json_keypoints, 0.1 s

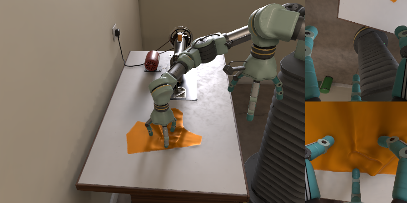R 626 -347 15, 0 0 -100, -55 84 0, 90, tips 0 -53 147, 45 26 147, -47 26 147. L 524 -33 325, 0 0 -100, 0 -100 0, 142, tips 0 82 147, 71 -41 147, -71 -41 147. Camera 1141 318 829, -46 -65 -60, -79 62 -6
{"right": {"points": [626.6, -346.5, 135.3, 656.6, -392.8, 15.4, 596.1, -300.8, 15.3], "thumb": [0.0, -53.1, 146.8], "index": [45.1, 26.5, 146.8], "middle": [-46.8, 26.4, 146.8]}, "left": {"points": [524.3, -33.5, 444.7, 524.2, -114.4, 324.6, 523.9, 47.7, 324.9], "thumb": [0.0, 82.0, 146.6], "index": [71.1, -41.0, 146.5], "middle": [-71.1, -41.1, 146.5]}}

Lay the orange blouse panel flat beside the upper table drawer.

{"right": {"points": [638.0, -282.0, 133.3, 664.4, -330.2, 13.3, 610.8, -234.0, 13.4], "thumb": [0.0, -52.8, 146.6], "index": [45.2, 26.5, 147.0], "middle": [-46.1, 26.6, 146.8]}, "left": {"points": [524.4, -33.4, 444.7, 524.2, -114.3, 324.6, 523.9, 47.8, 324.8]}}
